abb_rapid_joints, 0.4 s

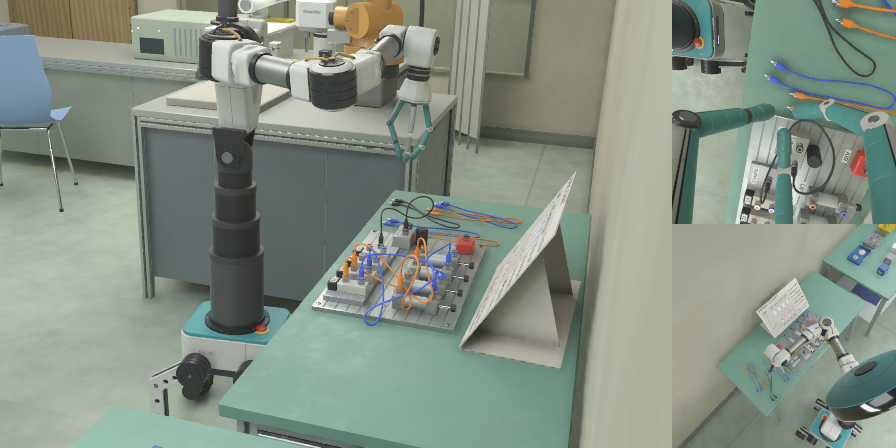R joints 90 38 -80 118 97 -99 105, 492 -88 198, -9 0 -100, 91 -41 -8, 20, tips 0 -17 199, 14 8 200, -14 8 200. Torso joints 341. Base. Camera 683 -2142 787, -17 92 -36, 98 19 3
MoveAbsJ [90.2,38.2,-79.9,118.1,97.2,-99.3,105.1], vmax, fine, tool0;
g_MoveTo 19.9;
Set_thumb [0.0,-16.5,199.4];
Set_index [14.1,8.3,199.5];
Set_middle [-14.0,8.1,199.7];
Set_torso [340.9];
Set_base [0.0,0.0,0.0];

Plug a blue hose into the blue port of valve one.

MoveAbsJ [79.5,40.5,-81.7,115.1,97.0,-92.5,97.7], vmax, fine, tool0;
Set_index [13.9,8.2,199.5];
Set_middle [-13.9,8.0,199.8];
Set_base [0.0,0.2,0.0];
